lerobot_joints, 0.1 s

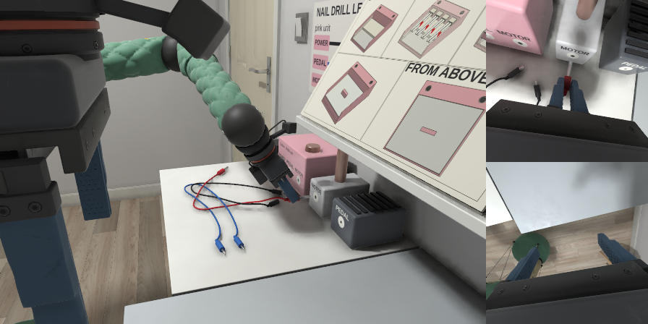R joints -66 82 94 116 100 -116 21, 475 -665 279, 0 0 -100, 0 -100 0, 110. L joints 98 6 -104 92 -117 76 -86, 812 -225 55, 55 1 -84, 1 -100 0, 13. Torso joints 509. Base. Camera 531 -870 411, 23 90 -37, 97 -25 -1
{"right_j1.pos": -65.9, "right_j2.pos": 82.4, "right_j3.pos": 94.2, "right_j4.pos": 116.3, "right_j5.pos": 99.8, "right_j6.pos": -115.8, "right_j7.pos": 20.8, "right_grip.pos": 100, "left_j1.pos": 98.2, "left_j2.pos": 5.7, "left_j3.pos": -104.1, "left_j4.pos": 92.2, "left_j5.pos": -116.7, "left_j6.pos": 76.1, "left_j7.pos": -86.4, "left_grip.pos": 11, "t1.pos": 509.4, "forward.pos": 0.0, "left.pos": 0.0, "turn_left.pos": 0.0}

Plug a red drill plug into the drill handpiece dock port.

{"right_j1.pos": -66.0, "right_j2.pos": 82.3, "right_j3.pos": 94.2, "right_j4.pos": 116.3, "right_j5.pos": 99.8, "right_j6.pos": -115.8, "right_j7.pos": 20.7, "right_grip.pos": 100, "left_j1.pos": 98.1, "left_j2.pos": 5.6, "left_j3.pos": -104.1, "left_j4.pos": 91.7, "left_j5.pos": -116.7, "left_j6.pos": 75.9, "left_j7.pos": -86.7, "left_grip.pos": 0, "t1.pos": 509.4, "forward.pos": 0.0, "left.pos": 0.0, "turn_left.pos": 0.0}
